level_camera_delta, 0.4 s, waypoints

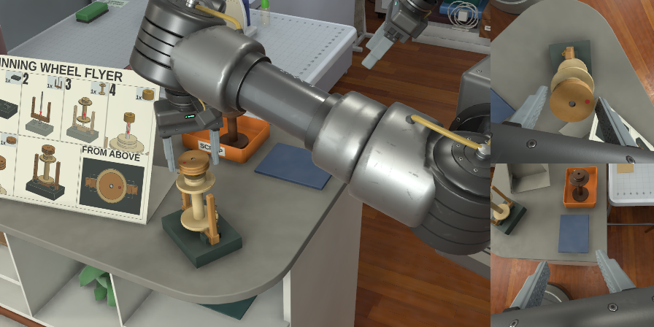R 217 610 1210, -53 84 13, 24 0 97, 66. L -124 710 1015, 0 100 0, -98 0 -22, 68. Camera 898, -3 58 81, 100 4 0

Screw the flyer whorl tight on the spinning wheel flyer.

R500499499 L500500500500398500500
